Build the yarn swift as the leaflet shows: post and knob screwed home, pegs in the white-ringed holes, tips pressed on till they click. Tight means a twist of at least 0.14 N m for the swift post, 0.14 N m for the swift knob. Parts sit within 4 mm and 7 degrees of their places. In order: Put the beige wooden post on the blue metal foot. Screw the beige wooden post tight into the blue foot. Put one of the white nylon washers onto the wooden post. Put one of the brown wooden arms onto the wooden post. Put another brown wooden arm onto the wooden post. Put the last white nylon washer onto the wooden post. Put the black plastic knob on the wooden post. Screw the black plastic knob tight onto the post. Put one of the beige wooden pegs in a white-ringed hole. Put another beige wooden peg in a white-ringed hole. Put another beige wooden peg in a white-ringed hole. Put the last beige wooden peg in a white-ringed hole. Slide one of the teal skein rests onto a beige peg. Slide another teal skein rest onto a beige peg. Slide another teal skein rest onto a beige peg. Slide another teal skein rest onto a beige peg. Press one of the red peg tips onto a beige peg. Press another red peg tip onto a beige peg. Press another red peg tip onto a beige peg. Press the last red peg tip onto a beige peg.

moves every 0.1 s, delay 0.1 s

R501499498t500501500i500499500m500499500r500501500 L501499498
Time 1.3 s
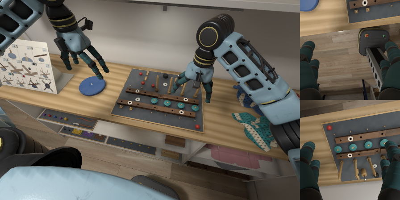C553 R535592331499600497405500532112t519434631i519566631m481566631r481434631e581565275 L438572338499600503592502461112t519566631i519434631m481434631r481566631e386548294 E521553

R501500498500501500500t500512500i500488500m500488500r500512500
R503501497500503500500e504498499
R506503495500507500500t500511500i500489500m500489500r500511500e509496497
R510504493500511500500t500510499i500490499m500490499r500510499e514494494
R514505491500516500500t500511500i500490500m500490500r500510500e518493492
R517507490500519500500t500511500i500489500m500489500r500511500e521492489
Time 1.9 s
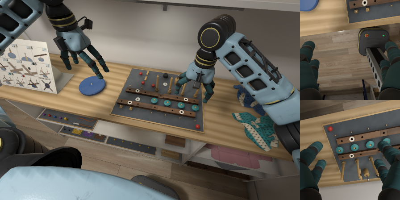C553 R543593331499600497407500538088t519448631i519552632m481552632r481448632e589564274 L444572339499600503592502461112t519566631i519434631m481434631r481566631e393548295 E521553

R519508489500522500500t500512500i500489500m500489500r500511500e523492488
R520509488500523500500t500505500i500489500m500489500r500511500e523492487
R520509488500524500500t500505500i500496500m500496500r500504500e523492486 L500500499
R520509487500524501500t500503500i500496500m500496500r500504500e523491485
R520509488500524501500t500505499i500495499m500495499r500505499e522490485
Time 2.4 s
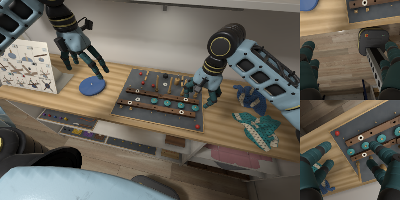C553 R544596327498600498421500562060t519462631i519538631m481538631r481462631e592562269 L438572338499600503592502461112t519566631i519434631m481434631r481566631e386548294 E521553

R521509487500524501500t500511498i500484497m500484497r500516497
R521510487499524500500t500504499i500494499m500494499r500506499
R520510488500524500500t500497500i500502500m500502500r500498500
R520510488499524500500t500494501i500507501m500507501r500493501e514503485
R520510488500524500500
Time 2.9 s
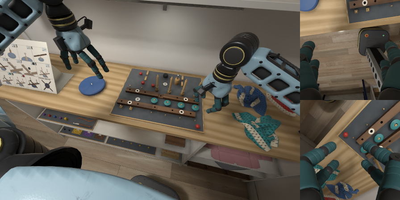C553 R559599323497600499445499584045t519469630i519530630m481530630r481470630e606560264 L444572339499600503592502461112t519566631i519434631m481434631r481566631e393549295 E521553

R521509488500524500500
R521509488500524500500
R521509488500524500500
R520509488500524500500
R520509488500524500500
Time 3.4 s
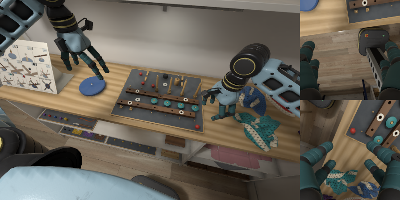C553 R561604318497600500474499597054t519465631i519535631m481535631r481465631e605562257 L437573338499600503592502461112t519566631i519434631m481434631r481566631e386548294 E521553

R519509488500524500500
R520510487500524500500
R520510487500523500500
R520510487500523500500
R520510488500524500500
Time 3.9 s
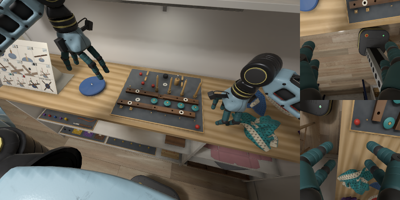C553 R574609312497600501507499600054t519465631i519535631m481535631r481465631e615565249 L443573340499600503592502460112t519566631i519434631m481434631r481566631e391549296 E521553

R520509488499524500500
R520509488499524500500
R520509488500524500500e509499483
R520509488500524500500
R519509488500523500500
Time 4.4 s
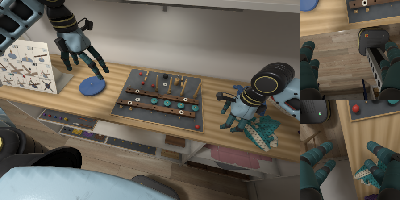C553 R582612307497600502538500593054t519465631i519535631m481535631r481465631e618566242 L443573340499600503592502460112t519566631i519434631m481434631r481566631e391549296 E521553

R517508489500521500500
R514507490500517500500
R510505493500512500500
R506503495500508500500
hold
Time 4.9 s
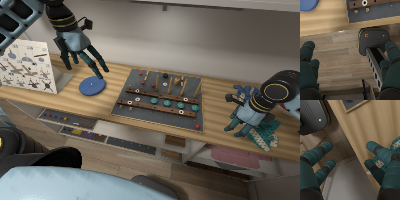C553 R587615304497600503561500579054t519465631i519535631m481535631r481465631e620566237 L442573340499600503592502460112t519566631i519434631m481434631r481566631e390549297 E521553

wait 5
R500499498
hold
hold
hold
B500501501
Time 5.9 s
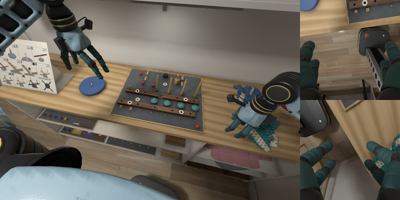C553 R588615303498600503564500577054t519465631i519535631m481535631r481465631e620566236 L442573340499600503592502460112t519566631i519434631m481434631r481566631e391549297 E521553

B502506507
B504516517
B507528529
B509539540
B511548549
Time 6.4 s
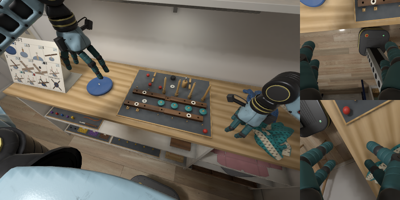C553 R586614304497600503563500578054t519465631i519535631m481535631r481465631e620565235 L440571339498600504592503462112t519566631i519434631m481434631r481566631e391548296 E521553

R497499500 B512556556
B513561561
B514563565
B514563566
B513562564
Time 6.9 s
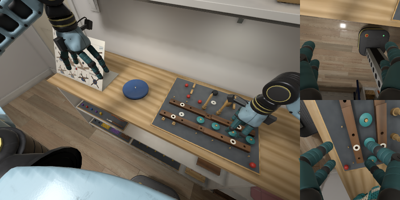C553 R583613306497600502561500579054t519465631i519535631m481535631r481465631e621563235 L437570339499600503593502463112t519566631i519434631m481434631r481566631e391547295 E521553

L500499498 B512558559
B511552553
B510544546
B508535536
B506524525
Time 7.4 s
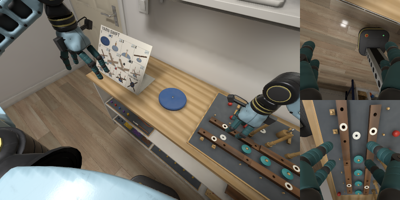C554 R584615303498600502564500577054t519465631i519535631m481535631r481465631e618566236 L439573340499600503592502460112t519566631i519434631m481434631r481566631e388549296 E521553

B504513513
hold
hold
hold
hold
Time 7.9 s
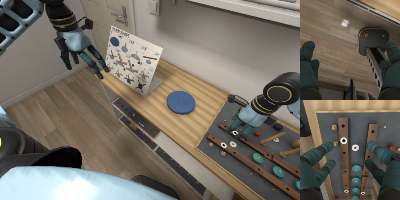C553 R590616303497600503564500577054t519465631i519535631m481535631r481465631e621567236 L445573342499600503591502459112t519566631i519434631m481434631r481566631e392550300 E521553

hold
hold
hold
hold
B501500500
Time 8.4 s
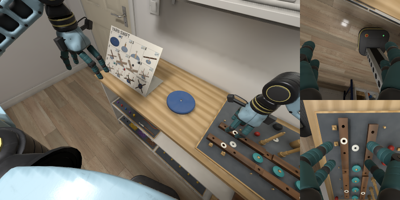C553 R589616304498600502564500577054t519465631i519535631m481535631r481465631e621567237 L444574343499600503591502460112t519566631i519434631m481434631r481566631e392550299 E521553

B509500500
B522500500
B534500500
B540500500
B539500500
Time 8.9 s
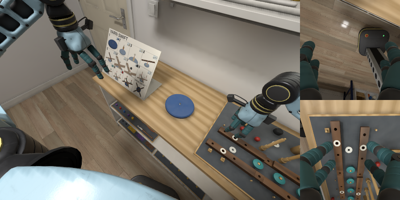C552 R590612301498600503563499577054t519465631i519535631m481535631r481465631e623563236 L444570338499600504592502461112t519566631i519434631m481434631r481566631e393547296 E521553

B531500500
B517500500
hold
hold
hold
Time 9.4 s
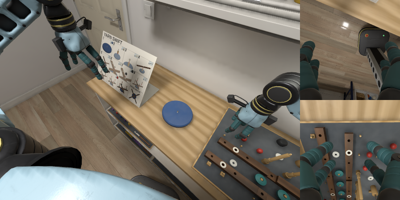C553 R588613301497600502564500577054t519465631i519535631m481535631r481465631e621563233 L443571338499600503592502460112t519566631i519434631m481434631r481566631e390547293 E521553

hold
hold
hold
hold
hold
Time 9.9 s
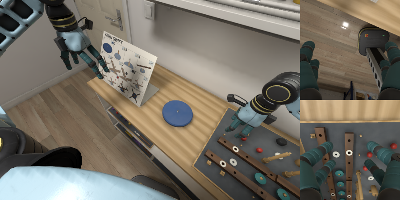C553 R588615302497600502563500577054t519465631i519535631m481535631r481465631e621565235 L443572339499600503592502460112t519566631i519434631m481434631r481566631e391548295 E521553

hold
hold
hold
E490499
E466495
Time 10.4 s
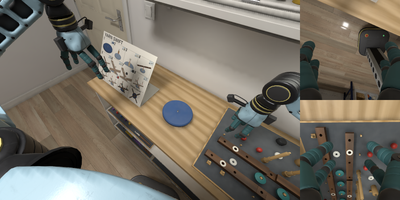C553 R588615302498600502563500577054t519465631i519535631m481535631r481465631e621565235 L443572339499600503592502461112t519566631i519434631m481434631r481566631e391548295 E521553

E432490
E400484
E379481
E374481
E387483
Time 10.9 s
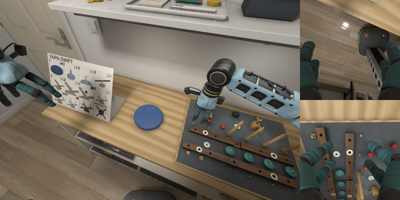C550 R558617329497600502532500595054t519465631i519535631m481535631r481465631e613568279 L409575312498600503600502496112t519566631i519434631m481434631r481566631e376551252 E501550

E415487
hold
hold
hold
hold
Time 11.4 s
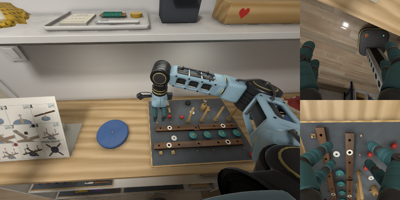C546 R513619340496600500490500600054t519465631i519535631m481535631r481465631e584570316 L384577264497600502593502537112t519566631i519434631m481434631r481566631e378553196 E476546

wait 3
Rt500499500i500501500m500501500r500499500
Rt500493502i500508502m500508502r500492502
Rt500482502i500518502m500518502r500482502
Rt500475501i500526501m500526501r500474501
Rt500477499i500525499m500525499r500475499
Rt500485498
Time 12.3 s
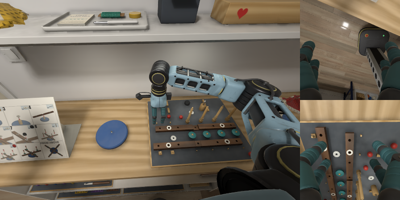C546 R513619340496600500490500599076t519453633i519545633m481545633r481455633e583570316 L384577263497600502593502538112t519566631i519434631m481434631r481566631e379553195 E476546

hold
hold
hold
Lt500497501i500502501m500502501r500498501
Lt500476508i500510504m500510504r500490504
Lt500447508i500528509m500528509r500472509
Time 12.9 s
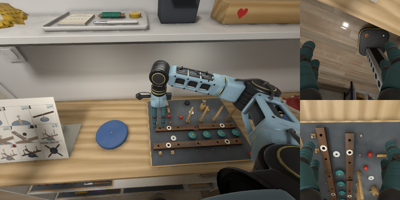C546 R513619340496600500490500599112t519434631i519567631m481567631r481434631e583570316 L384577263497600502593502538112t519565632i519435631m481435631r481565631e379553195 E476546

Lt500424498i500544509m500544509r500456509
Lt500421480i500542506m500542506r500458506
Lt500445477i500530501m500530501r500470501
Lt500472483i500515499m500515499r500485499
Lt500489493i500510499
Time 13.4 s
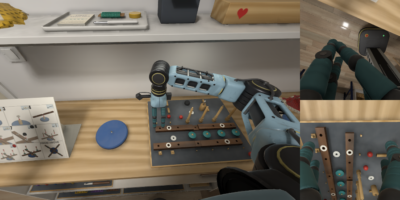C546 R513619340496600500490500599112t519434631i519567631m481567631r481433631e583570316 L384577263497600502593502538000t519480629i519469641m481481641r481519641e379553195 E476546

Lt497495497i500518496m500503497r500497497
Lt490505501i500519486m500507487r500493487
Lt487515504i500520472m500503472r500497472
Lt486517503i500516467m500500468r500500468
Lt492511502i500510475
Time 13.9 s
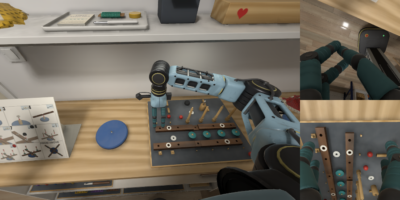C546 R513619340496600500490500599112t519434631i519567631m481567631r481433631e583570316 L384577263497600502593502538000t508489631i519481628m481491625r481509625e379553195 E476546

Lt496504500i500502484
Lt498504500i500499494m500498495r500502495
Li500499497
R501499501t500510500i500490500m500490500r500510500 Lt499503500i500500498m500500499r500500499
R503500505t500512500i500488500m500488500r500512500
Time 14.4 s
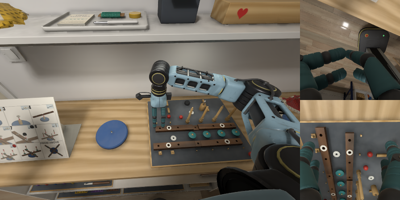C546 R513619340496600500490500599112t519434631i519566631m481566631r481434631e583570316 L384577263497600502593502538000t502499632i519487607m481487606r481513606e379553195 E476546

R505500512t500511499
R508500523t500510499i500490499m500490499r500510499
R513500533t500511499i500490499m500490499r500510499
R518501541t500512500i500489499m500489499r500511499
R523501545t500513501i500489500m500489500r500511500
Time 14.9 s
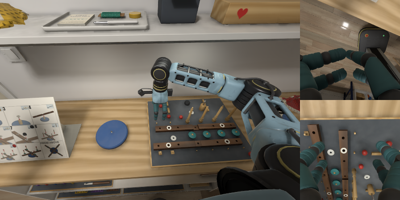C546 R515619348496600500490500599080t519453631i519549631m481549631r481451631e583569317 L384577263497600502593502538000t501499632i519487606m481487605r481513605e379553195 E476546

R527502545t500512500i500488500m500488500r500512500
R530502542t500505500i500488500m500488500r500512500
R532502538t500505500i500495500m500495500r500505500
R534502533t500502500i500495500m500495500r500505500
R537502529t500505500i500494500m500494500r500506500
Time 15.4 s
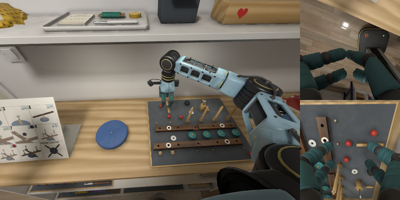C546 R525620364496600499490500599054t519466631i519536631m481536631r481464631e583569316 L384577263497600502593502538000t501499632i519487606m481487605r481513605e379553195 E476546

R541503525t500501500i500498500m500498500r500502500
R546504522i500499500m500499500r500501500
R548505518
R548505514
R544504509
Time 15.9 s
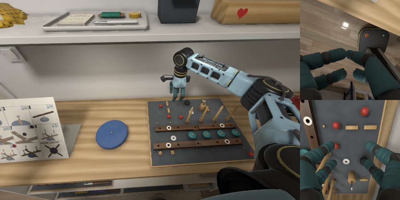C546 R541622373496600500490500599049t519467631i519533631m481533631r481467631e588568314 L384577263497600502593502538000t501499632i519487606m481487605r481513605e379553195 E476546

R534502505e513494493
R524501503
hold
hold
hold
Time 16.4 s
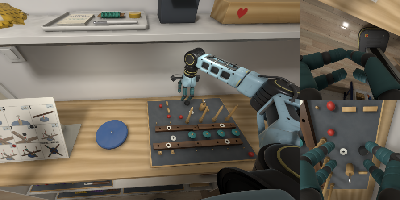C546 R552623376496600500490500599049t519467631i519533631m481533631r481467631e593566311 L384577263497600502593502538000t501499632i519487606m481487605r481513605e378553195 E476546

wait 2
R504501499t500502500i500497500m500497500r500503500
R508503499t500506499i500491499m500491499r500509499
R517506499t500503500i500496500m500496500r500504500
R524510499t500499500i500501500m500501500r500499500
R532514499t500498500
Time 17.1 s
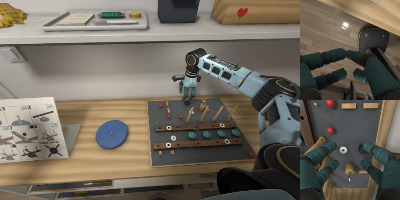C546 R554624376496600500490500599040t519471631i519528631m481528631r481472631e594566310 L384577263497600502593502538000t501499632i519487606m481487605r481513605e379553195 E476546

R537518500t500498500i500503500m500503500
R538521500
R539523500
R538524500
R537525500
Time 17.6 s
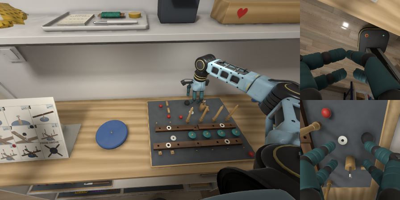C546 R567631376496600500490500599046t519469631i519531631m481531631r481469631e599566307 L384577263497600502593502538000t501499632i519487606m481487605r481513605e378553195 E476546

R535527500
R533529501
R530528501501501499500
R527527501
R521521500
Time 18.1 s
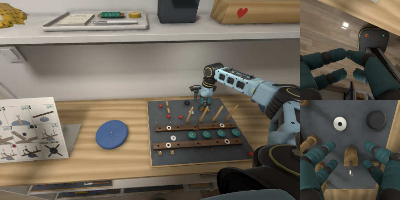C546 R580642377496600500490500599046t519469631i519531631m481531631r481469631e601568304 L384577263497600502593502538000t501499632i519487606m481487605r481513605e378553195 E476546

R515515500
hold
R504504499
hold
hold
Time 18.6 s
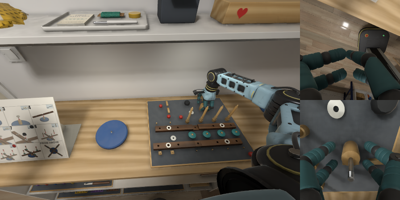C546 R586647377497600500490499600046t519469631i519531631m481531631r481469631e600569304 L384577263497600502593502538000t501499632i519487606m481487605r481513605e378553195 E476546

hold
hold
hold
hold
R499498499
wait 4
R499500501t500505500i500495500m500495500r500505500
R499501502
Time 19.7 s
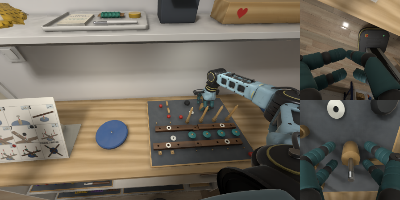C546 R586648377497600500490499600046t519469631i519531631m481531631r481469631e601569304 L384577263497600502593502538000t501499632i519487606m481487605r481513605e378553195 E476546

Rt500505500r500505500
Rt500505500i500495500m500495500r500505500
Rt500505500i500495500m500495500r500505500
R500500499t500505500i500495500m500495500r500505500
Rt500505500i500495500m500495500r500505500
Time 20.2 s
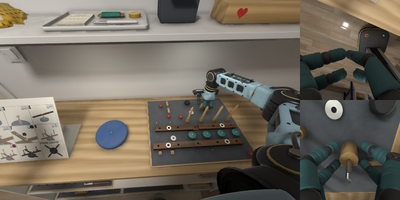C546 R586648378497600500491499600032t519476631i519525631m481525631r481475631e600570305 L384577263497600502593502538000t501499632i519487606m481487605r481513605e378553195 E476546

Rt500505500i500495500m500495500r500505500
Rt500505500i500495500m500495500r500505500
Rt500505500i500495500m500495500r500505500
Rt500505500i500495500m500495500r500505500
Rt500505500i500495500m500495500r500505500
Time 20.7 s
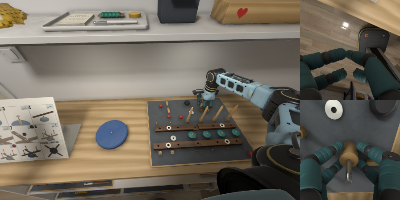C546 R586648378497600500490499600018t519484631i519518631m481518631r481482631e600570305 L384577263497600502593502538000t501499632i519487606m481487605r481513605e378553195 E476546

Rt500505500i500495500m500495500r500505500
Rt500505500i500495500m500495500r500505500
R500498499t500499500i500495500m500501500r500499500
R499494499t500504498i500494497m500493497r500507497 L502502501501500500500
R498487499t500514493i500480490m500478489r500522489 L504506504502501501500
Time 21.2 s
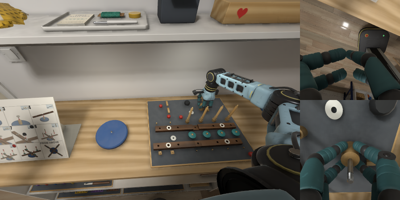C546 R586648378497600500490499600007t519489631i519512631m481514632r481486632e600570305 L384577263497600502593502538000t501499632i519487606m481487605r481513605e378553195 E476546

R494478498500499501500t500522488i500470481m500467480r500534480 L507514510504503501500
R487471497t500516492i500477487m500473485r500527485 L511521516505504502500
R474471497i500479487m500474485r500527484 L515528521507505502500
R459476497m500474485r500527484 L518532524509506502500
R445482496499500500500t499515492i500476484m500471482r500531481e487499512 L521535526510506502500
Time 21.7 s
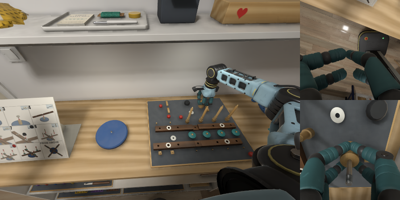C546 R582641378496600501490499599000t519495628i519506629m481511630r481488631e601568304 L387582268495600506594503534000t501499632i519487606m481487605r481513605e378554196 E476546

R437488495 L522535526510507502500
R434492494499499500500 L524535526510507502500
R434495493t499514492 L525535526510507502500
R435497492500498500500t499515491i500475483m500473482r500530481 L526535526511507503500
R435498491i500474483m500472482r500531481 L526535525511507503500
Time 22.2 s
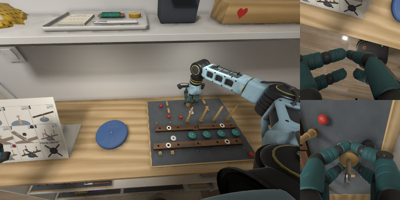C546 R560636376497600500489500599000t520495628i519506629m481508629r481489630e595569309 L395596279493598518596502526000t501500632i519487606m481487605r481513605e378557199 E476546

R436499489500498501500t499516491r500531480 L528535524511507503500
R436498488500498501500i500473482m500471481r500532479 L528534522511507502500
R437498487500497501500t498517490i500473481 L529533522511507502500
R438498485500497500500i500472481m500471480r500533478e466505515 L529533521511507502500
R439499484501495500500i500472480 L530533521512506502500
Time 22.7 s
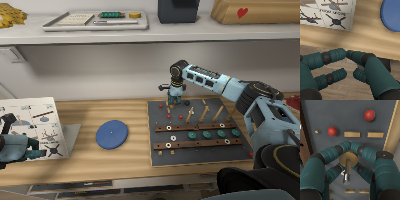C546 R535636372497600499487500599000t520496628i519506629m481507629r481490630e584572315 L405609289491595531598503518000t501500632i519487606m481487605r481513605e378562204 E476546

R439500482500494500500t498518489i500471479m500470479r500534477 L530533520513505502500
R440499480500493501500 L531532520515504502500
R440500478500492501500 L532532519516503502500e504519514
R441499476500492501500 L534531518517503502500
R441499474500492501500 L535531517517502502500
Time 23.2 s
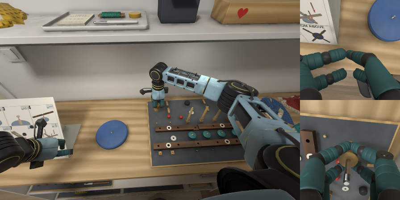C546 R512636366497600499479500598000t520496628i519506628m481507629r481490630e571574319 L416622298491588547599504512000t501500632i519487606m481487605r481513605e379569210 E476546

R441499472500492500500e459502505 L537530516517502501500
R442500470501492500500 L539530516517503501500
R442500469501492500500 L540529516517503501500
R443500467500492501500 L541529515517503502500
R444500466500492501500 L542529514517502502500e526546510
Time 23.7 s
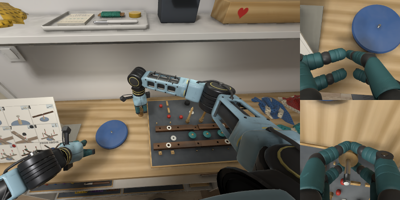C546 R489636356497600499469500595000t520496628i519506628m481506629r481490630e555576321 L430633306491576565599504510000t501500632i519487606m481487605r481513605e383580216 E476546

R446499465500492501500 L543529513517502502500e532552504
R449499466500492501500 L541526512516502501500e535552498
R455499468500493501500 L537523509514502501500e534546494
R465499474 L529518507511502501500
R476500481500497500500 L521513504508501501500e522525493
